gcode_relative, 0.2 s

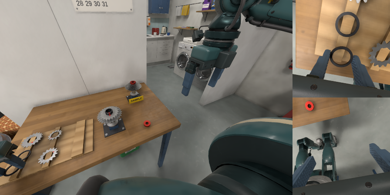R 279 -309 300, 0 0 -100, 0 -100 0, 110. L 424 357 48, 0 0 -100, 0 -100 0, 44. Base. Camera 107 -36 468, 71 -33 -62, -42 -91 0

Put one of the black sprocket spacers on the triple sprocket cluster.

T2 G91 G1 X2.1 Y-12.9 Z34.3 A0.0 B0.0 C0.0 S38.8
